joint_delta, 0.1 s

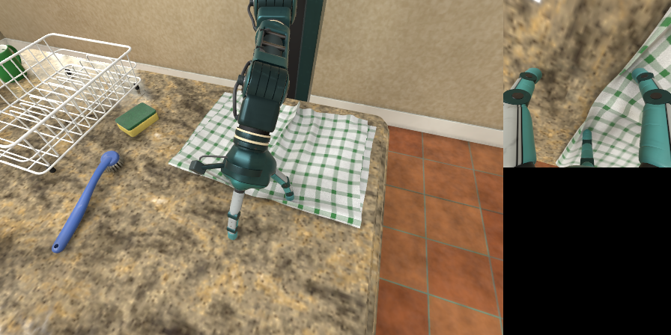R joints -13 63 29 -15 -53 -158, 723 130 16, 3 0 -100, -100 7 -3, 148, tips 0 -84 153, 72 42 153, -72 42 152. Torso joints 675. Camera 988 247 498, -57 -24 -79, -34 94 -4

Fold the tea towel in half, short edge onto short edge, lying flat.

R498469610510427480497t500503500i497498500m504498501
